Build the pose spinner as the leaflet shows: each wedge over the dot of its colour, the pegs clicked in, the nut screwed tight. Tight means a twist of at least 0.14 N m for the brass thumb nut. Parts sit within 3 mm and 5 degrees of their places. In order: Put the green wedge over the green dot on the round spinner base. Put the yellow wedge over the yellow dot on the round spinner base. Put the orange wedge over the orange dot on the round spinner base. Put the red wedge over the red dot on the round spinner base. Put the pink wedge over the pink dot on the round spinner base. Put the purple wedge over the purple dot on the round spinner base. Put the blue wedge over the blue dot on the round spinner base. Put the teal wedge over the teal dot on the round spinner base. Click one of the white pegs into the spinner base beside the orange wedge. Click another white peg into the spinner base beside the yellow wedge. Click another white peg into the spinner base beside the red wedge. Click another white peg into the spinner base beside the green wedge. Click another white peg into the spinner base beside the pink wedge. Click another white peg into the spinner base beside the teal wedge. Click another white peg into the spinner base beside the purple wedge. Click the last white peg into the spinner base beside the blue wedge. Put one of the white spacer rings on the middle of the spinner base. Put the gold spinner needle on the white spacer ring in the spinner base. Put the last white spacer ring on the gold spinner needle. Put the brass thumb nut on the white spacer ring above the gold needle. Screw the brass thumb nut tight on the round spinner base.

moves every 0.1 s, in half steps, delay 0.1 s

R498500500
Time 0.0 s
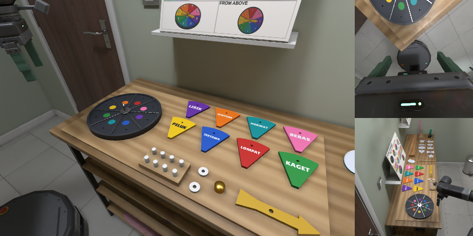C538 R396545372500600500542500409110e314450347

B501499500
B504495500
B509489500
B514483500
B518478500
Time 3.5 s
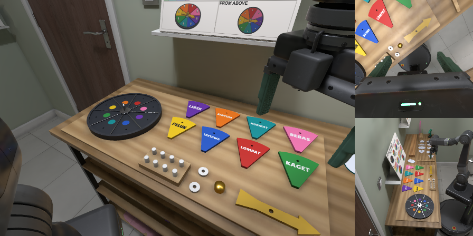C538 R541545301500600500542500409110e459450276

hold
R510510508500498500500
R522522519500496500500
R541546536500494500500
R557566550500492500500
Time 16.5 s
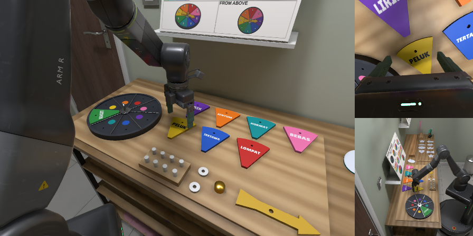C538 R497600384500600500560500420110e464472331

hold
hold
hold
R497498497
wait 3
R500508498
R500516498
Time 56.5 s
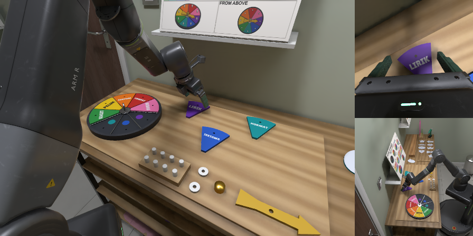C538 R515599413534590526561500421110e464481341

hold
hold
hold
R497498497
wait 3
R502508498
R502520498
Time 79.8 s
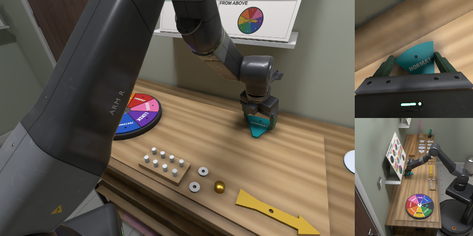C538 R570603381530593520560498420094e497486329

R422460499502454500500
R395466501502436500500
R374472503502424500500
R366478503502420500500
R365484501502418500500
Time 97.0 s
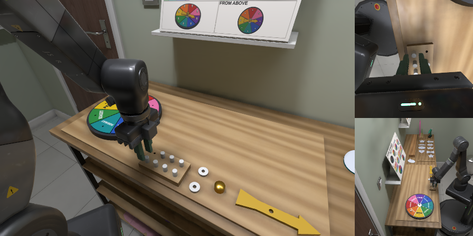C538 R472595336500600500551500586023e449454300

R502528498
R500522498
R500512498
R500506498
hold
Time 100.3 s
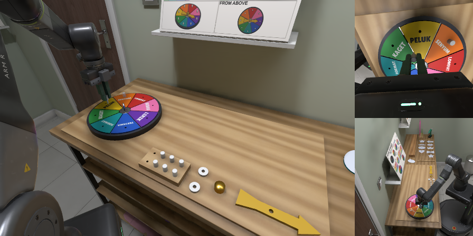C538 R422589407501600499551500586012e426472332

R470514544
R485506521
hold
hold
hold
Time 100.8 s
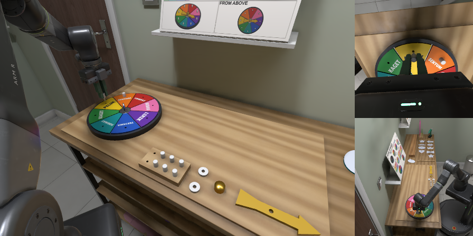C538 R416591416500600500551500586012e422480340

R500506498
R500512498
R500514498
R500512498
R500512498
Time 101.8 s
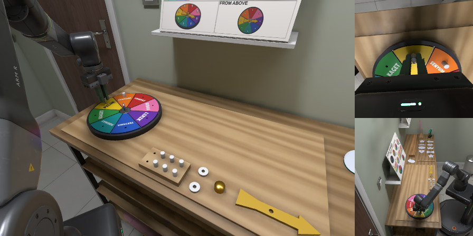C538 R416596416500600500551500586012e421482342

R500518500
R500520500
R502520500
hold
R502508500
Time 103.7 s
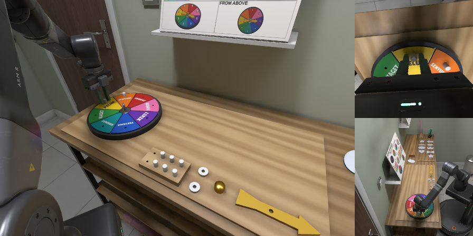C538 R416598416500600500551500586023e421482342

R501474496
R506456491
R517446481
R538450457
R560462433
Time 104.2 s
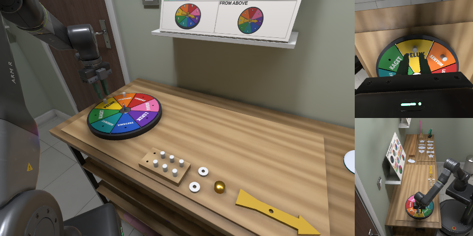C538 R418589413500600501551499586023e423478338

R576474415
R587484405
R590492401
R590498399
R590504399
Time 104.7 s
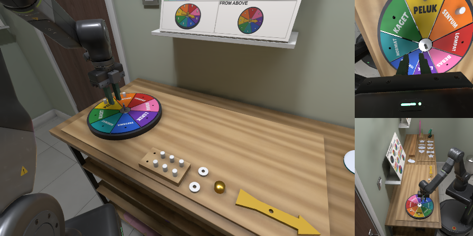C538 R440584390500600501551499586023e433464322

R591510397
R589514397
R589516397
R590518399
R590522399
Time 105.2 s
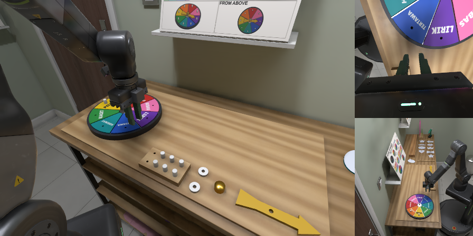C538 R464587363500600501551500586023e444457308

R587526405
R579528413
R560522433
R539514455
R519506480
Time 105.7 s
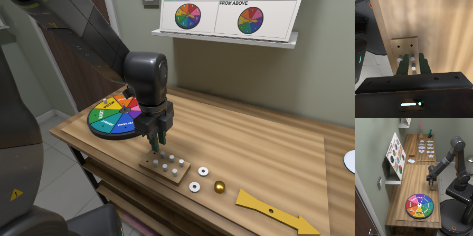C538 R483594341500600501551500586023e454455303

hold
hold
R500500500
hold
hold
R500508498
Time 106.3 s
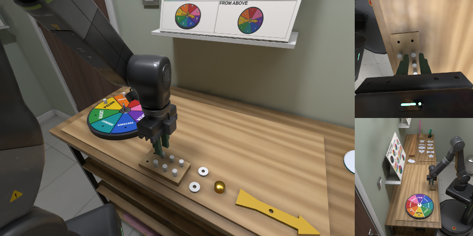C538 R484594340500600500551500586023e455456303

R500516498
R500524498
R500526500
R500520500
R498512500
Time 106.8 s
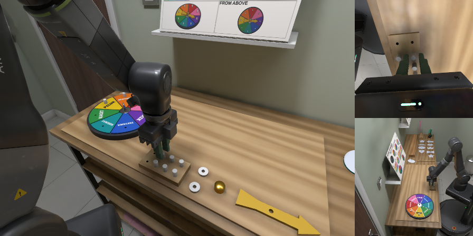C538 R484599340500600500551500586023e457458308

hold
R500500498
R500498498500500500477
R500500498
hold
hold
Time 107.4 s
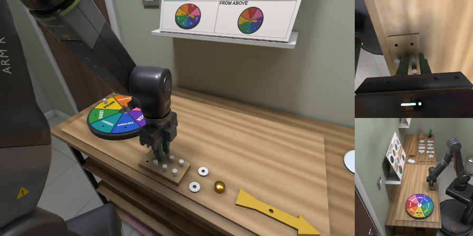C538 R484601340500600500551500586023e457458310

hold
hold
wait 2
R500488498
R498476498
R498458500
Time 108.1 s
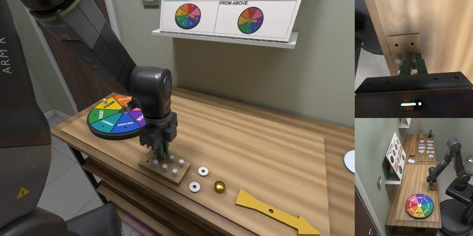C538 R484600340500600500551500586012e457458309

R496446507
R490442525
R484448546
R474462578
R469476604
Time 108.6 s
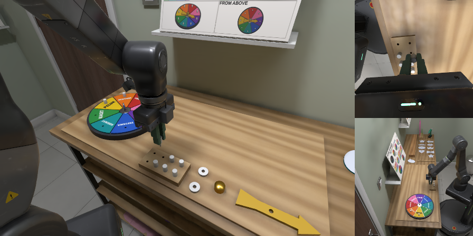C538 R482587345500600500551500586012e452454299

R463488619
R460492622
R458498622
R460502622
R463508621
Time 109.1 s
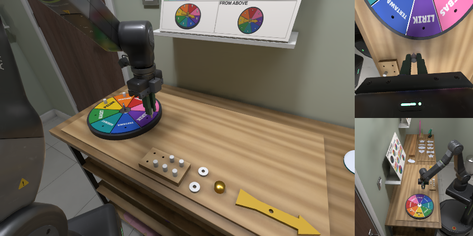C538 R472583376501600499551500586012e449460314

R463510621
R461514620
R459518620
R460524614
R463524602
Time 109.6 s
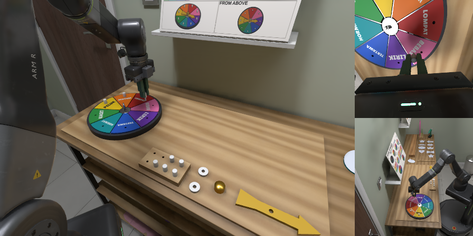C538 R462587408500600499551500586012e444473336

R473518576
R485510548
R493502521
hold
hold
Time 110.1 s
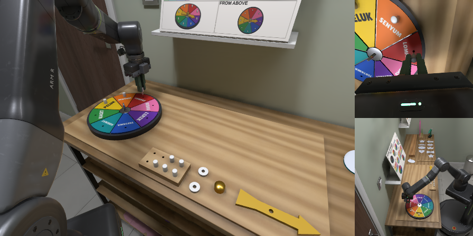C538 R456591426500600500551500586012e441485348

R500500498
hold
R500506498
R501512496
R501514496
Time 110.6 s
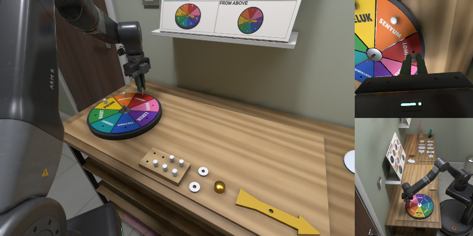C538 R456592427500600500551500586012e441485348

R500512498
R498510498
R498510498
R500508498
R500510498
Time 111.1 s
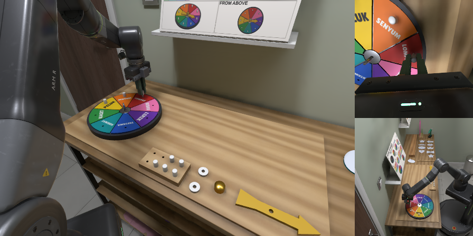C538 R456595426500600500551500586012e441486349

R500512498
R500516498
R500518498
R500520498
R500520498
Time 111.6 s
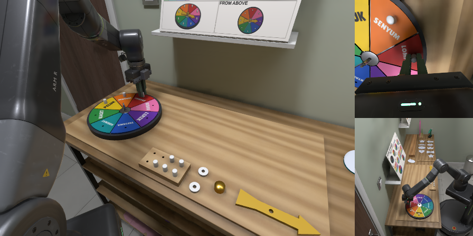C538 R456598426500600500551500586012e441488350

hold
R500508498
R500502498
R500498498
R498494498
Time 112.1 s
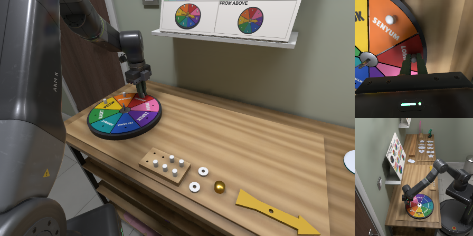C538 R456599426500600500551500586012e441488351

hold
hold
R498494500500500500514
R498494500500500500511
hold
R500494498
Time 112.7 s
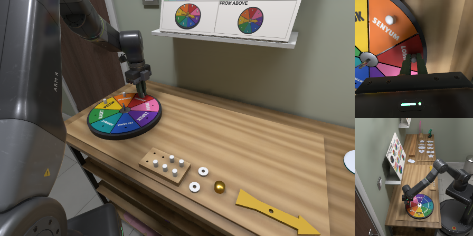C538 R455599426500600500551500586016e441488351

hold
hold
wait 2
R500488498
R501474496
R503458488
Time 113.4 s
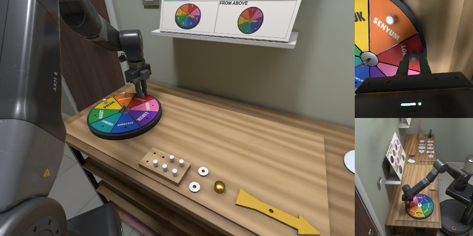C538 R456597426500600500551500586023e441487350

R507450479
R513452452
R517462422
R524476395
R531488380
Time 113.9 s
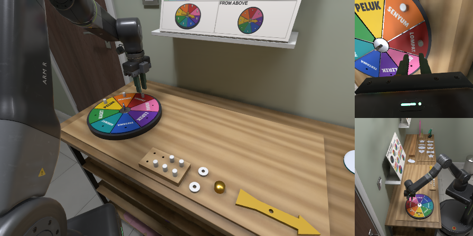C538 R458587417500600500551500586023e442477340

R534494374
R534498374
R532502374
R531506372
R531510372
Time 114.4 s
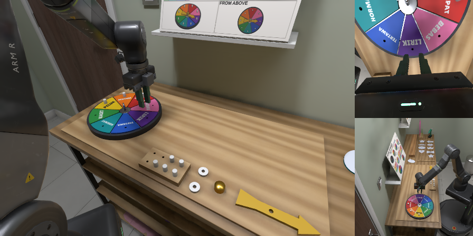C538 R467585384500600501551499586023e446463320

R531514372
R532518374
R532520374
R529524381
R525526395
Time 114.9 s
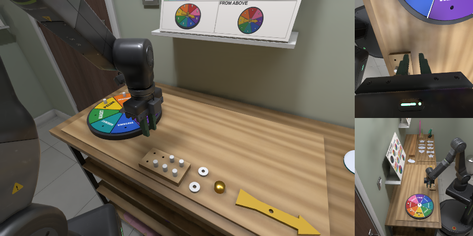C538 R475590351500600500551500586023e450455304

R520522420
R512514447
R506506473
hold
hold
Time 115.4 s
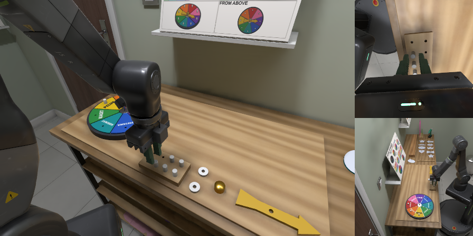C538 R479595332500600500551500586023e452454299

hold
hold
R500506498
R501514496
R501522494
R503526497
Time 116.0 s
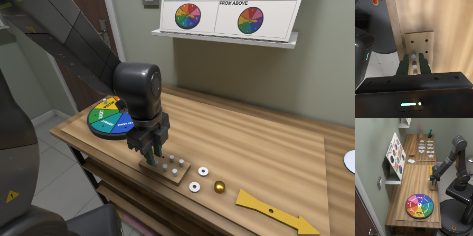C538 R479596332500600500551500586023e453454300

R501522496
R500512498
hold
hold
R500500498500500500477
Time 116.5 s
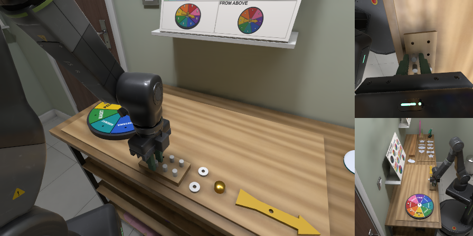C538 R480600332500600500551500586023e455456306

hold
hold
hold
hold
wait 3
R500488500
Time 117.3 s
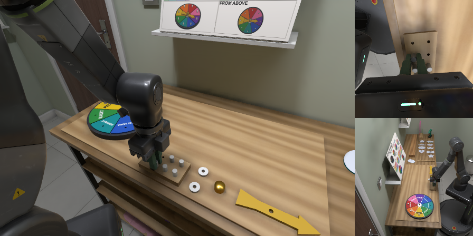C538 R480601332500600500551500586012e455456306

R498476500
R498458500
R495444503
R480440518
R459448536
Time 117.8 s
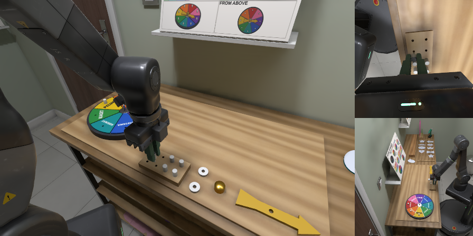C538 R479591332500600500551500586012e451453296

R436464557
R420478574
R408488582
R403494585502500502500
R403498587
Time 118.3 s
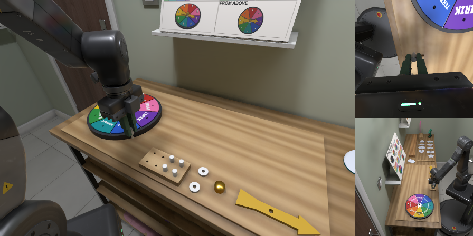C538 R459583350501600500551500586012e444452294

R404500589
R404506591
R406510592
R406516590
R409520586
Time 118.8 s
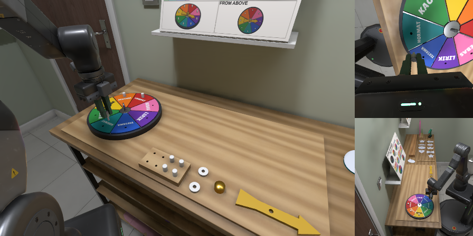C538 R434584374501600500551500586012e434457309

R412524583
R420522574
R438520556
R461514536
R483508519
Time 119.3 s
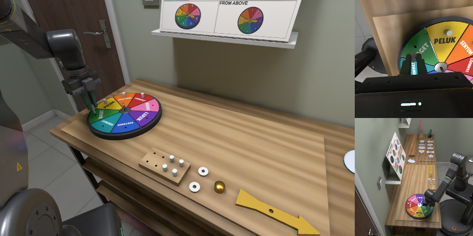C538 R413590393501600500551500586012e422467324

hold
hold
hold
R503506497
R505514497
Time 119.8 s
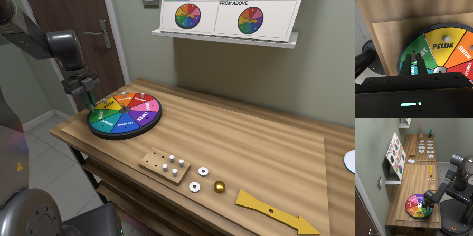C538 R412591394500600500551500586012e421469326

R504518499
R502516498
R502514498
R502512498
R502510498
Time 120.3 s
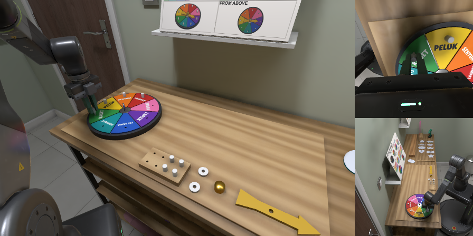C538 R413595394500600500551500586012e420471328

R502510498
R502512498
R502514498
R502516498
R503520497
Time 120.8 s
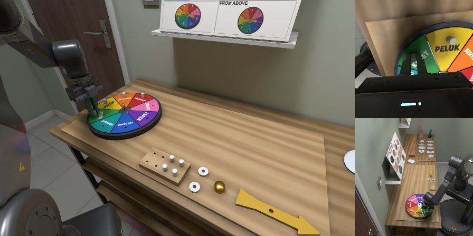C538 R413598394500600500551500586012e420472330

R502518498
hold
R502508498
R502504498
R502498498
R502494498
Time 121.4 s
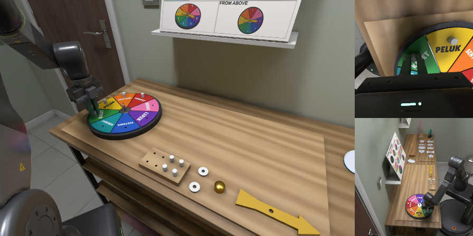C538 R413599394500600500551500586012e420472331

hold
hold
R502494498500500500515
R502494498500500500511
hold
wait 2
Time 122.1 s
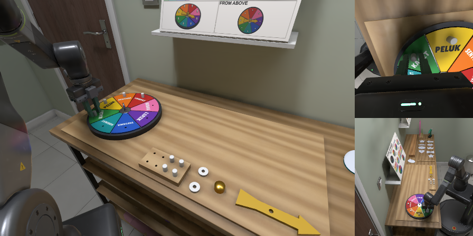C538 R413598394500600500551500586023e420472330

hold
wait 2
R500488500
R500476498
R505460495
R517450487
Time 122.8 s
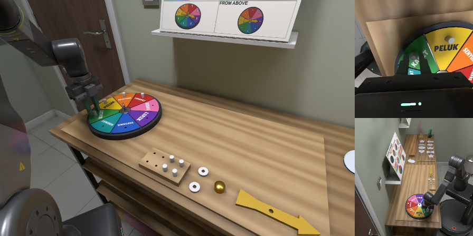C538 R413596394500600500551500586023e420471329

R541452470
R567464449
R587478433
R601486424
R607494417
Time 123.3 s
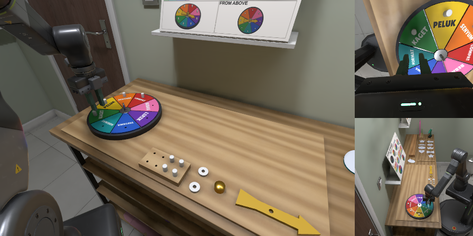C538 R426585384500600500551500586023e429462318

R607498415
R606502419
R606506421
R604512421
R604514421
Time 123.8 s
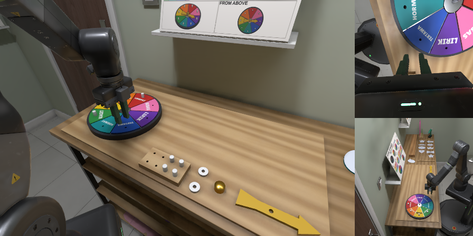C538 R454585363499600500551500586023e441456305

R604518421
R603524423
R600528428
R592526435
R569520448
